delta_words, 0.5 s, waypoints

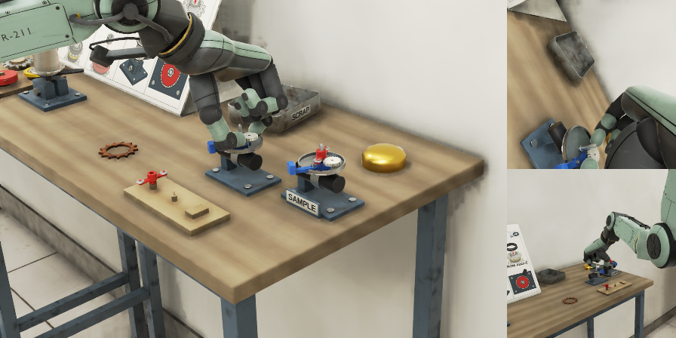R -22 427 963, 31 93 -19, 60 -4 80, 8, tips 22 37 129, 24 74 130, 8 53 88, -13 49 79. Camera 484, -2 43 90, 100 5 0

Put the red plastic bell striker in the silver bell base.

R right 0 open 7t500496500i499505500m500500500r500500499
